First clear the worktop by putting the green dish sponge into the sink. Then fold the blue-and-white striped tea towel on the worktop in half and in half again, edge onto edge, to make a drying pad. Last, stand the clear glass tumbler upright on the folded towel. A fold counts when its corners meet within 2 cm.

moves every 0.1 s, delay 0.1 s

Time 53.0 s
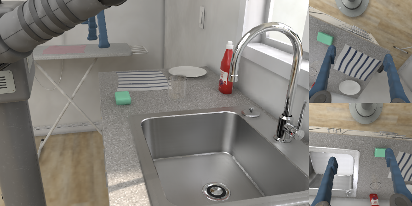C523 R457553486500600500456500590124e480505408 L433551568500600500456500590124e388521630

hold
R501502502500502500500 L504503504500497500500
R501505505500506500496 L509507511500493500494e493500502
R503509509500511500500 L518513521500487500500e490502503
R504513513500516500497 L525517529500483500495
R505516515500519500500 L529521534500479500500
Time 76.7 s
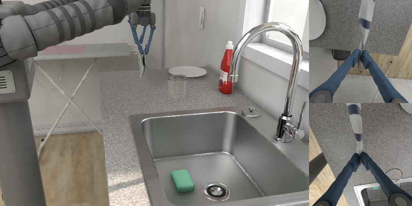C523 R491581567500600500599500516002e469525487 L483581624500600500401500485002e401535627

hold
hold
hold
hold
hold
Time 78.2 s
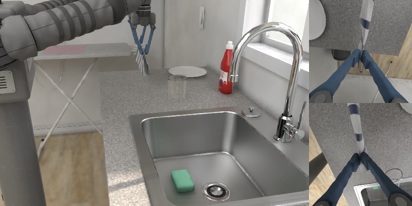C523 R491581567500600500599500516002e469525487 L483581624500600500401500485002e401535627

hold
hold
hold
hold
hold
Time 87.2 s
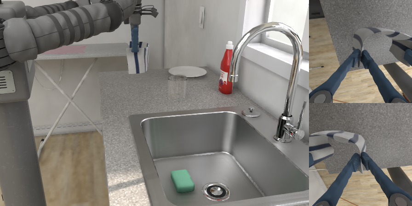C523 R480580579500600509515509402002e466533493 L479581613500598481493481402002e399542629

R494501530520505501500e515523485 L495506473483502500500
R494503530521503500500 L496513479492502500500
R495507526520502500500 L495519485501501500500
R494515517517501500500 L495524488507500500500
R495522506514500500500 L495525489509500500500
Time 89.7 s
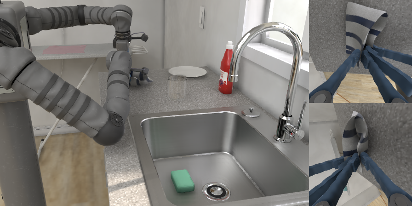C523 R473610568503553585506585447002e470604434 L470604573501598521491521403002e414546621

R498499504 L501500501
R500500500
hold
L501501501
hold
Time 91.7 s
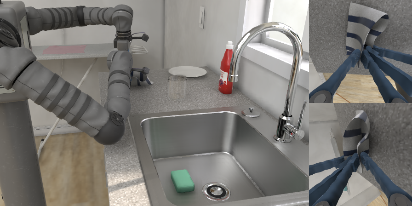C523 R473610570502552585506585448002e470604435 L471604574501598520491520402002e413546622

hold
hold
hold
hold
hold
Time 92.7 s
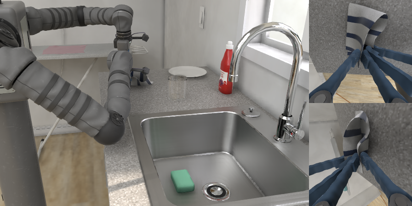C523 R473610570502552585506585448002e470604435 L471604574501598520491520402002e413546621

hold
hold
hold
hold
hold
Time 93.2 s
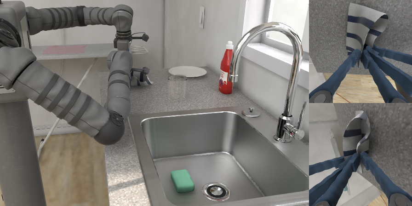C523 R473610570502552585506585448002e470604435 L471604574501598520491520402002e413546621

hold
hold
hold
hold
hold
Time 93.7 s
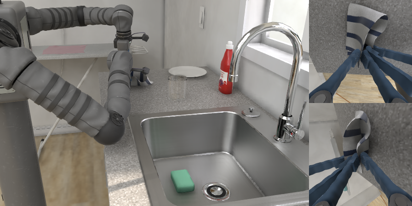C523 R473610570502552585506585448002e470604435 L471604574501598520491520402002e413546621

hold
hold
hold
hold
hold
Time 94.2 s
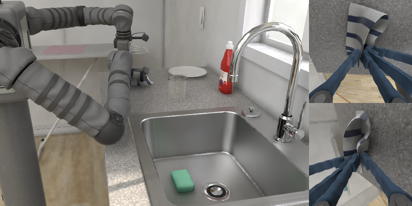C523 R473610570502552585506585448002e470604435 L471604574501598520491520402002e413546622

hold
hold
hold
hold
R500501500e510488496
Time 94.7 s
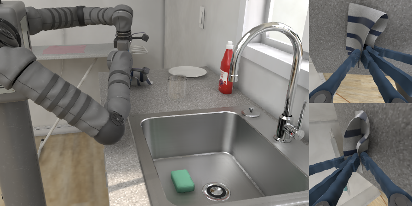C523 R473610570502552585506585448002e470604435 L471604574501598520491520402002e413546621

Re520475493
Re527464491
Re527461492
R500500499e525460494
Re523459496
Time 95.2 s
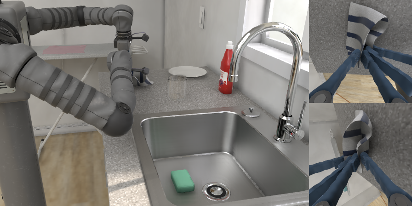C523 R473610570503552585506585448002e477594433 L471604574501598520491520402002e413546622

Re519463498
hold
hold
hold
hold
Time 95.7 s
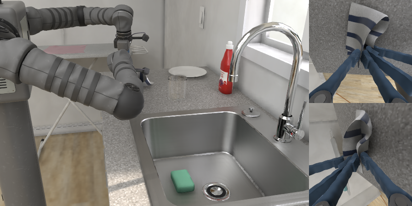C523 R473610569502552585506585448002e484581432 L471604574501598520491520402002e413546621

hold
R500501500
hold
hold
hold
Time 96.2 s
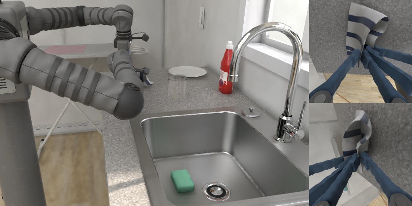C523 R473610569502552585506585448002e484581432 L471604574501598520491520402002e413546621

hold
hold
hold
hold
hold
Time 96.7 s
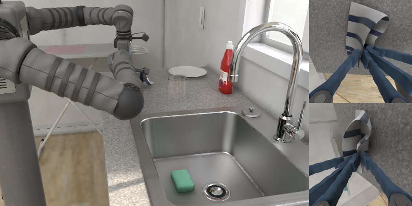C523 R473610569502552585506585448002e484581431 L471604574501598520491520402002e413546621

hold
hold
hold
hold
hold
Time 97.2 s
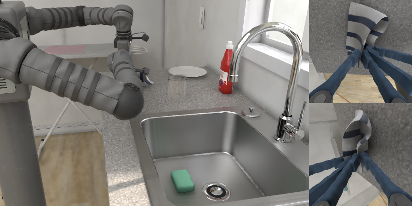C523 R473610569502552585506585448002e484581431 L471604574501598520491520402002e413546621

hold
hold
hold
hold
hold
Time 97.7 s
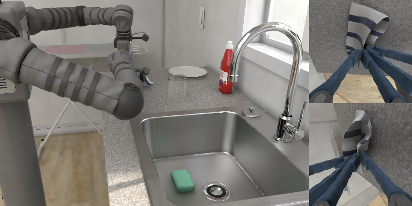C523 R473610569502552585506585448002e484581431 L471604574501598520491520402002e413546621

hold
hold
hold
hold
hold
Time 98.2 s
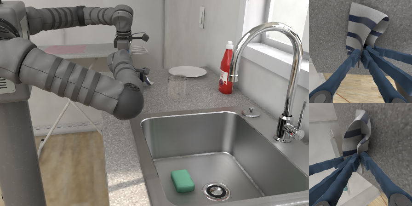C523 R473610569502552585506585448002e484582431 L471604574501598520491520402002e413546621

hold
hold
hold
hold
hold
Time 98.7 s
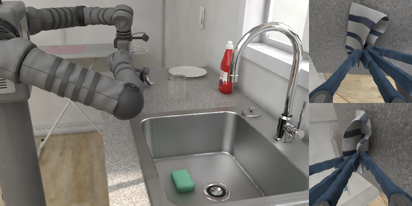C523 R473610569502552585506585448002e484581431 L471604574501598520491520402002e413546621

hold
hold
hold
hold
hold
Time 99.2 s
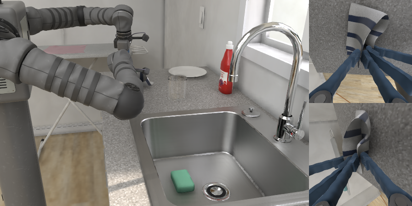C523 R473610569502552585506585448002e484581431 L471604574501598520491520402002e413546621

hold
hold
hold
hold
hold
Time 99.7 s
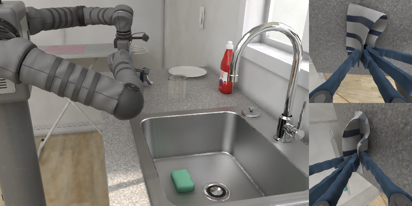C523 R473610569502552585506585448002e484582431 L471604574501598520491520402002e413546621

hold
hold
hold
hold
hold
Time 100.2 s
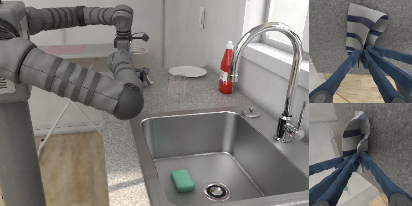C523 R473610569502552585506585448002e484581431 L471604574501598520491520402002e413546621

hold
hold
hold
hold
hold
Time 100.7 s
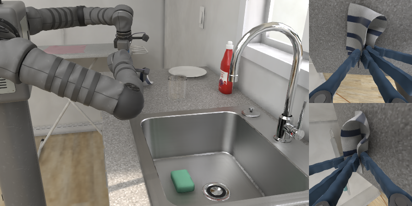C523 R473610569502552585506585448002e484582431 L471604574501598520491520402002e413546621

R499503494501500500500 L499502493501500500500
R498507489503500500500 L498503487502500500500e510495493
R498510484504500500500 L497505482503500501500e515492490
R498510483505500500500 L497505481504500501500e516492489
R498510483505500500500 L496506482
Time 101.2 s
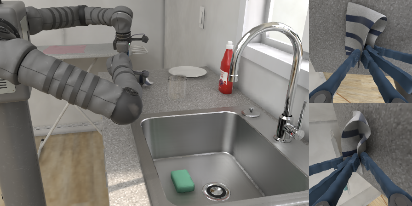C523 R472612566502550586506586450002e483584428 L470605570501597522491522403002e416545620

R498509484504500500500 L497505483503501500500
R499506489503500500500 L498503488
hold
hold
hold
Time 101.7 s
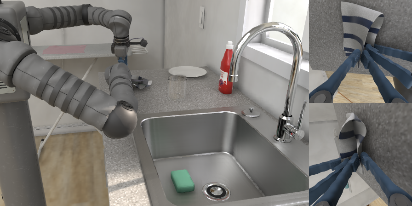C523 R472615561502545589506589455002e479590420 L469607564501597526490526404002e421544616

hold
hold
hold
hold
hold
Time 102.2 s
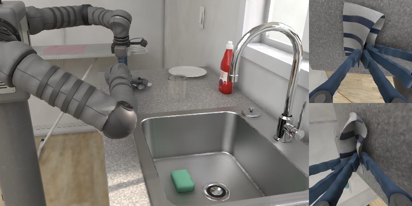C523 R472615561502545589506589454002e479590420 L469607564501597526490526404002e421544616

hold
hold
hold
hold
hold
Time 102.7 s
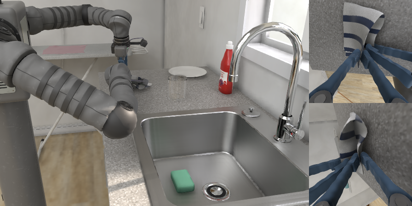C523 R472615561502545589506589455002e479590420 L469607564501597526490526404002e421544616

hold
hold
hold
R500501500
hold
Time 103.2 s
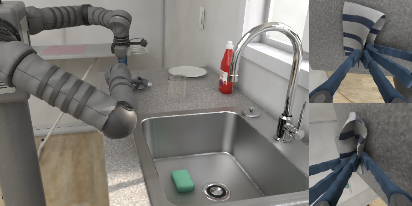C523 R472615561502545589506589455002e479590420 L469607564501597526490526404002e421544616

R500500500500500500512
R500500500
hold
hold
hold
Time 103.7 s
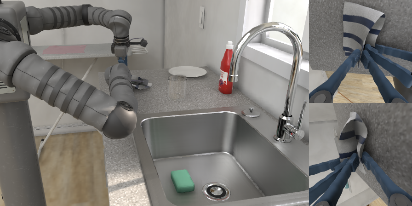C523 R472615561503545589506589454014e479590420 L469607564501597526490526404002e421544616

hold
R500499499
R500497490e502494491
R500493481
R501490473499500500500
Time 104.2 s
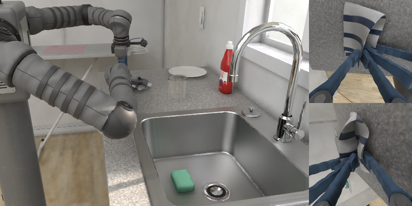C523 R472615560503545589506589454014e479589419 L469607564501597526490526404002e421544616

R503486471498499500506
R508480466495499499500e509467472
R513473461491498499513 L500500501501500500500
R518468456488498498500 L500501503504500499500
R520464454487497498521 L500502506507500498500e505489495
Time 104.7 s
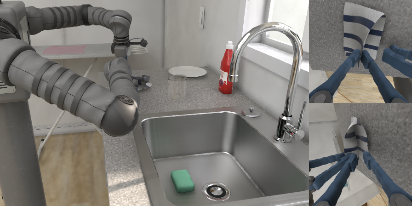C523 R474608546503550587507586450014e482579407 L469607564501597526490526404002e421544616

R521464453485497498500 L500503508509500498500e507485494
R521464454483497498511 L500502508509500498500e506484494
R520466455481496498500 L500501506
R519466456479496498510 L500500503503500499500
R518468457478496497500
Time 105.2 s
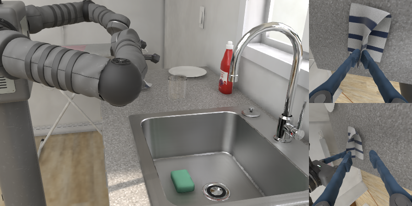C523 R483593526502568574512573433046e484553395 L469608567503593536491536407002e423539614

R517469460479496497504 L500500500501500500500
R514475467483497498500
R511481475487498499500
R506489485492499499500
hold
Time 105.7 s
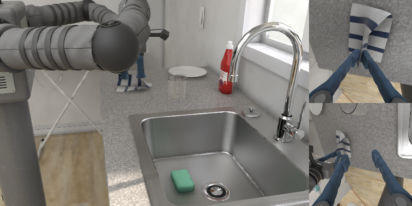C523 R489582511502584555518554417059e484535393 L469608567503593537491538408002e424539614

R501498498498499500500
hold
hold
hold
L495500500
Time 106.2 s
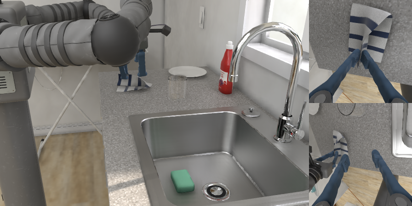C523 R490579509501587550519549415059e483533393 L469608567503593538491538408002e424539614

L490500500e496495503
L487500500e494492504
L486499501e494491504
L486499500
L486499501
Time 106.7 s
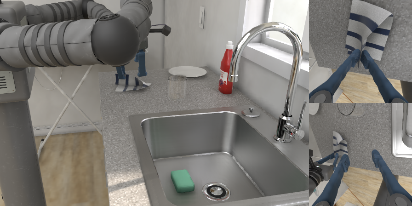C523 R490579509501587550519549415059e483533393 L466608567504593538491538408002e422537615

L491499500
L495500500
hold
hold
L500503497503500500500
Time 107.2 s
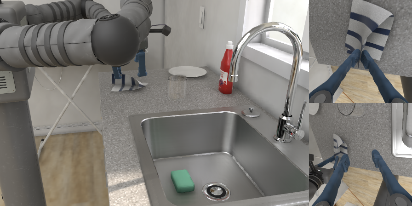C523 R490579509501587550519549415059e483533393 L462608567503593538491538408002e421536616

L500506493507500500500e518492484
L501509490511500499500e526486474
L500510489512500499500e530482468
L500511489513501498500e530483465
L500511488513501499500e529488464
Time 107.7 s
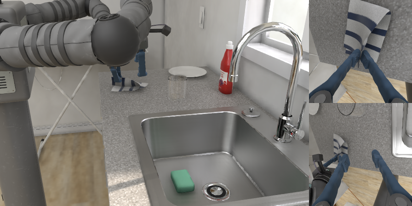C523 R490579509501587550519549415059e483533393 L462611564504587549492549413002e428533609

L500511488513501499500e529490461
L500511488512500499500e527491459
L500509490511500499500e523493462
L500507491509500499500
L500505494506500499500
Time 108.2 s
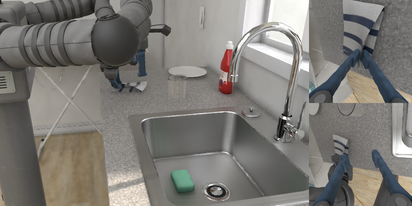C523 R490579509501587550519549415059e484533393 L462615559506577564492564424002e440528592

hold
hold
hold
hold
hold
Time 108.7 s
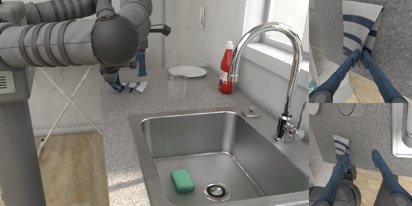C523 R490579509501587550519549415059e484533393 L462616558506574567493567426002e443528586

hold
hold
hold
hold
hold
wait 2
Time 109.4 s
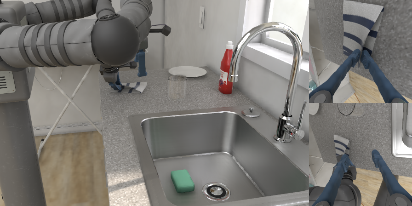C523 R490579509501587550519549415059e483533393 L462616558506574567493567426002e443528587

hold
hold
hold
hold
hold
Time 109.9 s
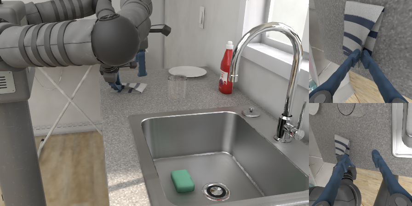C523 R490579509501587550519549415059e483533393 L462616558506574567493567426002e443528587

hold
hold
hold
hold
hold
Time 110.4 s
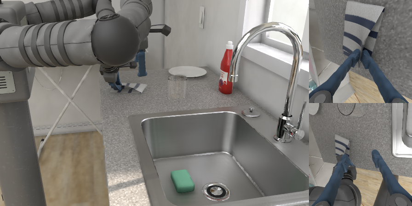C523 R490579509501587550519549415059e483533393 L462616558506574567493567426002e443528587

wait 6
L500500500500500500515
hold
hold
hold
hold
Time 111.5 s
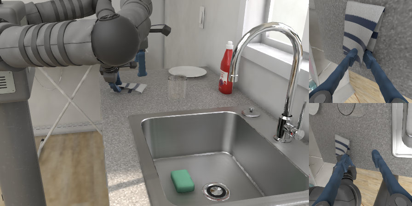C523 R490579509501587550519549415059e483533393 L462616558506574567493567426017e443528587

hold
L500499499
L499493493
L499487486499500500505
L500481484498500500500
L502479487495500500520
L504478496490500499500
